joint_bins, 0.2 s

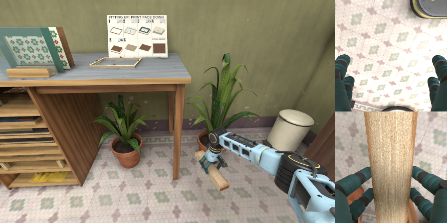R joints 48 54 -62 64 72 -74 -81, 506 -440 420, 0 0 -100, 5 100 0, 47, tips 18 -31 130, 19 32 131, -19 32 131, -19 -31 131. L joints 112 88 -113 134 -90 89 -134, 340 312 622, 0 0 -100, -100 0 0, 112, tips 19 66 131, 19 -66 131, -19 -66 131, -19 66 131. Torso joints 357. Base. Head -23 32. Camera 135 -35 1080, 78 -33 -53, -39 -92 0

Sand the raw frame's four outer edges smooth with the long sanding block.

128 128 128 127 128 129 128 75 128 128 128 128 128 128 128 128 128 128 128 128 133 128 122 128 128 128 128 255 128 128 128 128 128 128 128 128 128 128 128 128 142 128 128 128 128 128
